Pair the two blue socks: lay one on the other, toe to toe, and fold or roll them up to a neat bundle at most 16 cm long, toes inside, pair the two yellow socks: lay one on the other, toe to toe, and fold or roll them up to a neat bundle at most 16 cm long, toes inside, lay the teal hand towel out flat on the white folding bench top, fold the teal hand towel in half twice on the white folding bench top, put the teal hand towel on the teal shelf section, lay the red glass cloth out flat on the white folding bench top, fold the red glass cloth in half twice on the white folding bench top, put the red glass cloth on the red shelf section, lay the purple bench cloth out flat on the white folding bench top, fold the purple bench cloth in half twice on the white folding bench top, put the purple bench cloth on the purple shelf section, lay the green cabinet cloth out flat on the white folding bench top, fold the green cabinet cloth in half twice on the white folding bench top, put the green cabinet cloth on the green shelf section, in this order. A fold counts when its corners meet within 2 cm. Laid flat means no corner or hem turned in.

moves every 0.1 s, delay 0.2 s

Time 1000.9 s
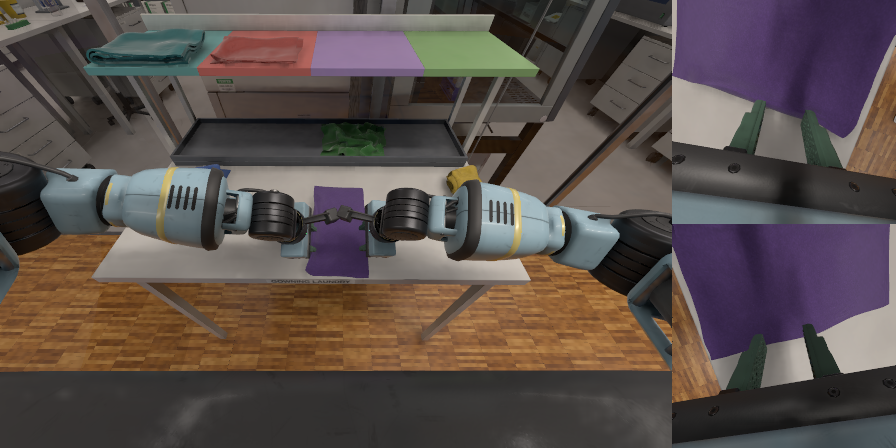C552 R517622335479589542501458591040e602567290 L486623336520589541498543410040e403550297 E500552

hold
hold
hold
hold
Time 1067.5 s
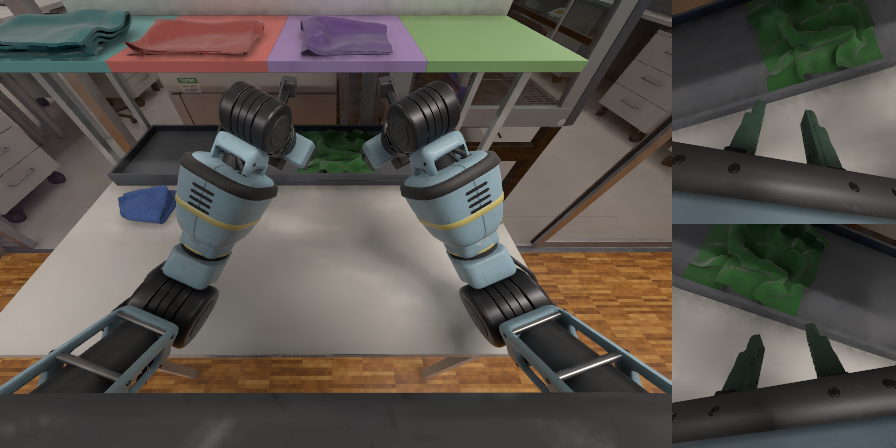C552 R525582363492575565586472542046e565593282 L479582363508576565588525460040e438593282 E500552

R500508506497509506500 L497509507497490494500
R499508506497508505500 L498509507497491495500
R499509507497508505500 L499508507498492496500
R498509509498508505500 L499509508498492496500
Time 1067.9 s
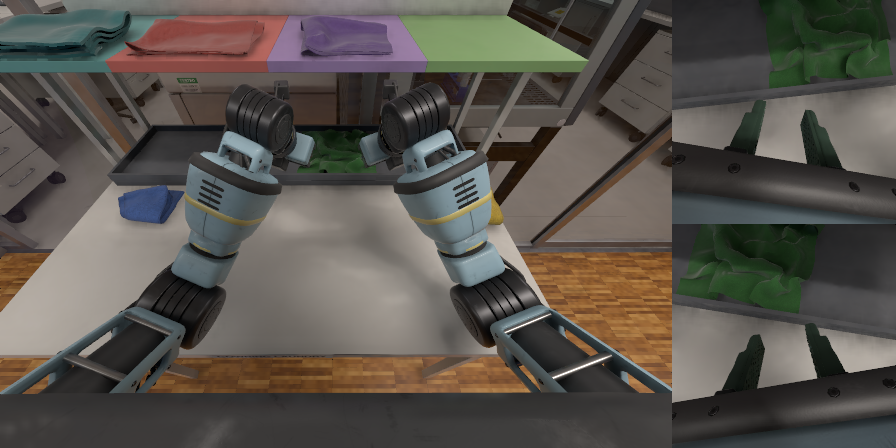C552 R525586366494578562594482531046e561593282 L477586366506579562595515473040e441593282 E500552

R497510510498507505504 L500510509498492496500
R496511512498507504500 L501510511498492496500
R494512513498507504500 L501511513498492496500
R493511513498507504500 L502512514499493496500
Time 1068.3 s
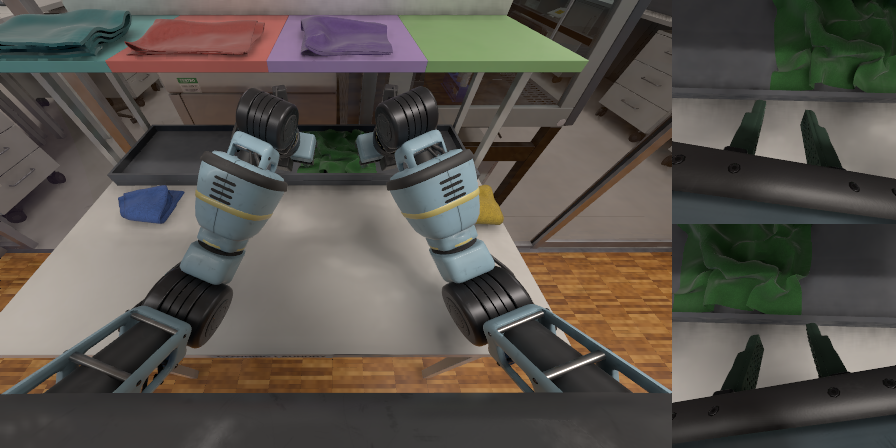C552 R524590370495580560597491520050e558592282 L477590370503580559598508484040e444592282 E500552

R493511513498506504500 L502512513499493496500
R493510511499505504500 L501510512499494497500
R494508510499504503500 L501508510499495498500
R495506507499503502500 L502506507499497498500
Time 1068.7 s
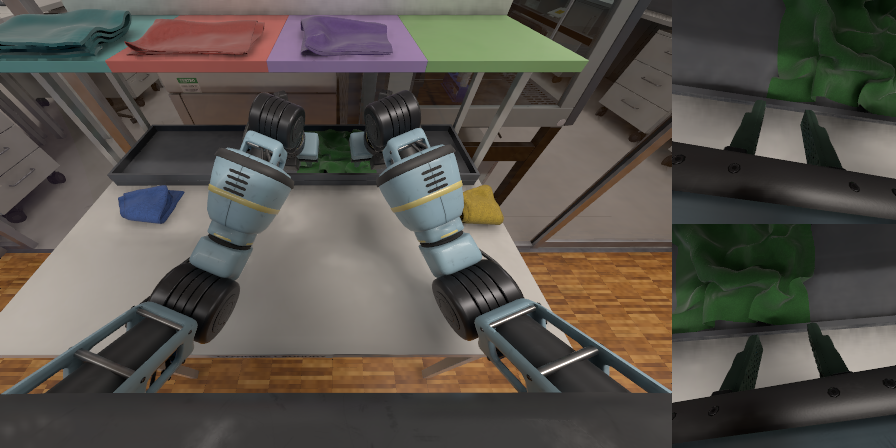C552 R521595375496582558599497511050e553589284 L478595375501582558600502495040e447590283 E500552

R497504505500502501500 L501504505499498499500
hold
hold
hold
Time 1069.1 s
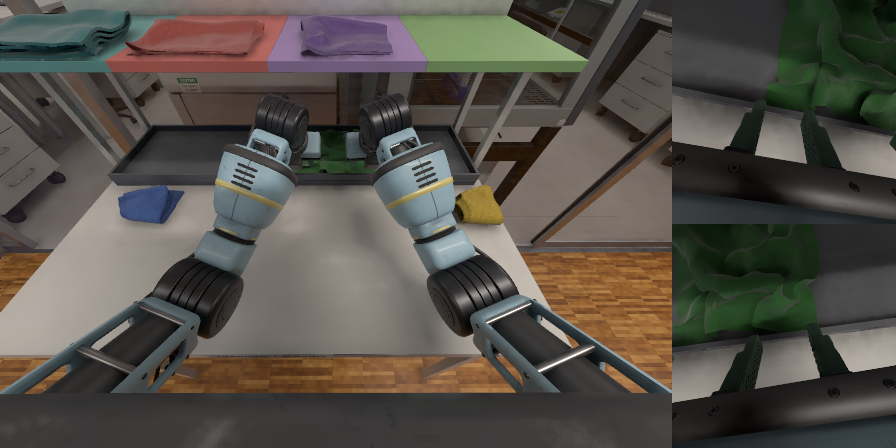C552 R519598378497582557600500507050e551588285 L478598378500583556600500499040e449588284 E500552

R499502503500501500500 L500501502
R498503506 L500503506
R498503509500501500500 L501504510
R498504512500502501500 L502505512501500500500
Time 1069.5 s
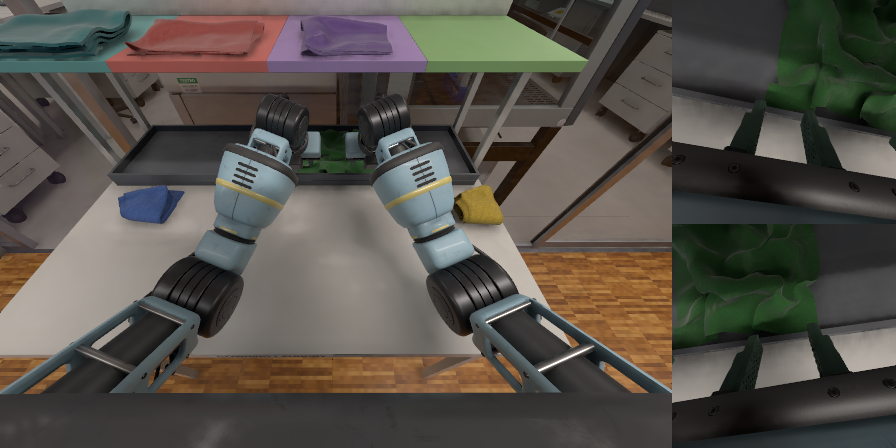C552 R519598379497582557600500506050e550587285 L478598379500583556600500499040e449588285 E500552

R498506513500502501500 L501505512
R498506512 L500507512
R499507511499501500500 L500507511499500500500
R500509509498501500500 L501508509498500500500
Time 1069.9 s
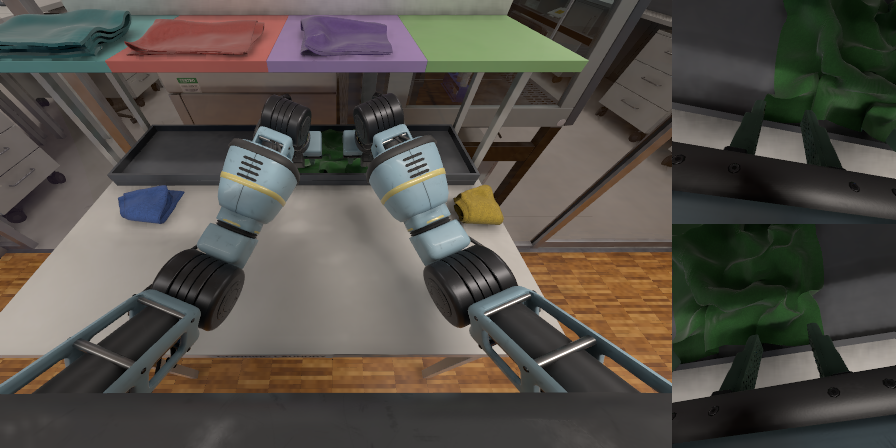C552 R518600384498582557600500504050e549584287 L478600384500582557600500499040e450585286 E500552

R500508507498500500500 L501508506498500500500
R500507504498500500500 L500507504498500500500
R499503502 L499504502
hold
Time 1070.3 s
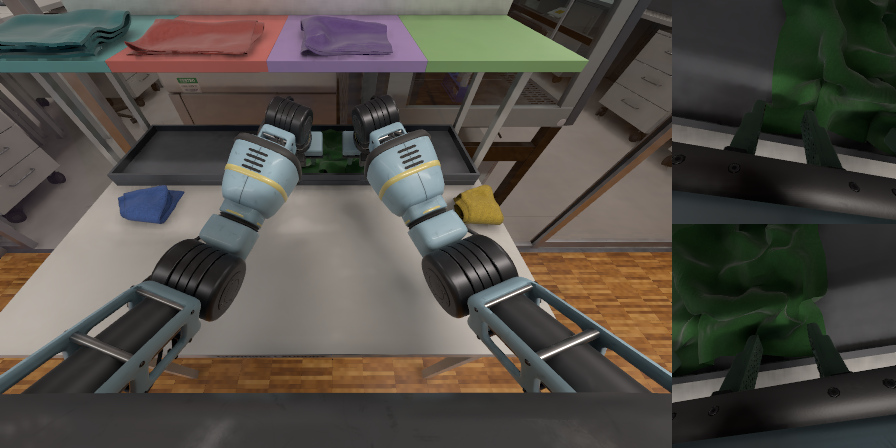C552 R518604388498584555600500503050e547580289 L479604388500584555600500499040e451581288 E500552

R500500500
hold
R501501500500500500503
R500502500499500500500 L501501501
R500504501498500500494 L502503501499500500500
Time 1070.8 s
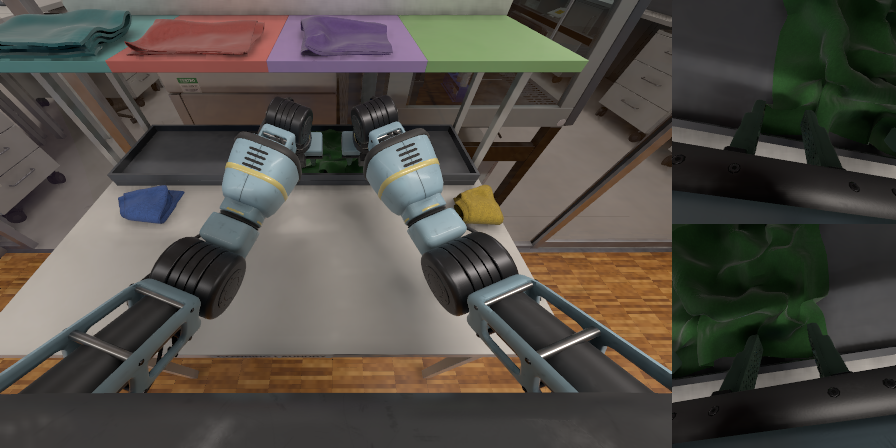C552 R518604388498584554600500503050e547579289 L479604388500584554600500499040e451581289 E500552

R500506501498499499500 L504505501497500499500
R500509501497499499500 L505507501496500499500
R500510501496500500500 L505508501496500500500
R500509500496500500500 L505508500496500500500
